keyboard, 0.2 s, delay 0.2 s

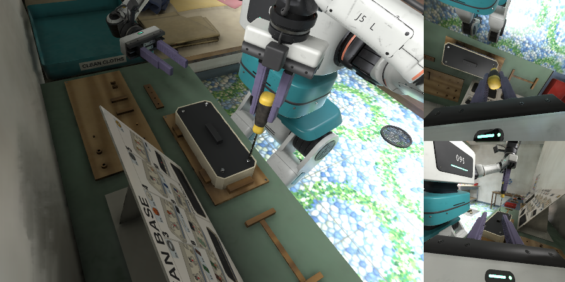R -59 439 668, 74 7 -67, -67 0 -74, 44. L 139 369 424, 0 100 0, 84 0 -54, 29. Base. Camera 583, 7 74 67, 100 -9 0

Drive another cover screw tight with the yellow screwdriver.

R> x1 L> q19 x28
